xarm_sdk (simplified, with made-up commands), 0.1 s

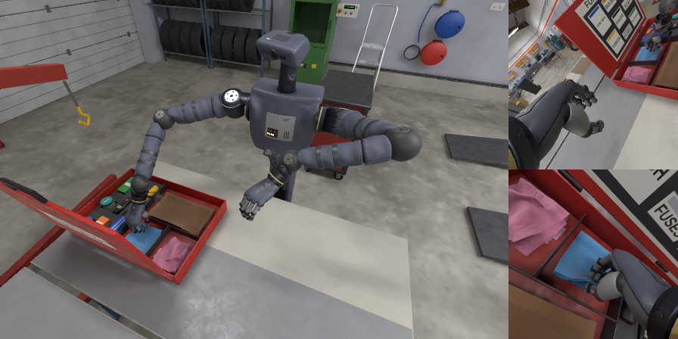R 530 -504 38, -15 1 -99, 99 -6 -15, 11, tips 15 35 124, 21 60 125, 4 61 125, -13 60 122, -28 62 110. L 480 4 318, 14 -11 -98, -77 62 -18, 39, tips 15 -20 124, 21 -74 125, 4 -74 126, -13 -74 122, -27 -77 109. Base. Camera 972 177 982, -70 -24 -67, -33 95 1
right.set_servo_cartesian([530.0, -503.8, 38.4, -171.4, -0.2, 86.6])
right.set_gripper_position(94)
right.move_thumb(15.5, 35.1, 123.9)
right.move_index(21.0, 60.2, 124.8)
right.move_middle(4.2, 61.3, 124.8)
right.move_ring(-12.6, 59.8, 121.6)
right.move_little(-28.0, 61.8, 109.5)
left.set_servo_cartesian([479.5, 4.0, 318.0, -169.6, -0.1, -128.8])
left.set_gripper_position(347)
left.move_thumb(14.8, -19.8, 124.5)
left.move_index(21.2, -74.0, 125.4)
left.move_middle(4.2, -73.9, 125.6)
left.move_ring(-12.6, -74.4, 121.7)
left.move_little(-27.4, -76.7, 109.1)
base.move(0.0, 0.0, 0.0)

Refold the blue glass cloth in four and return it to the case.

right.set_servo_cartesian([531.6, -503.6, 45.1, -171.4, -0.2, 86.6])
right.set_gripper_position(202)
right.move_thumb(15.4, 27.8, 124.4)
right.move_index(21.0, 65.6, 125.6)
right.move_middle(3.8, 65.8, 125.9)
right.move_ring(-12.6, 65.8, 121.6)
right.move_little(-27.0, 67.8, 109.5)
left.set_servo_cartesian([479.6, 4.2, 318.1, -169.6, -0.1, -128.8])
left.set_gripper_position(349)
left.move_thumb(15.0, -20.2, 124.5)
left.move_middle(4.3, -74.0, 125.6)
left.move_ring(-12.5, -74.5, 121.7)
left.move_little(-27.4, -76.4, 109.0)
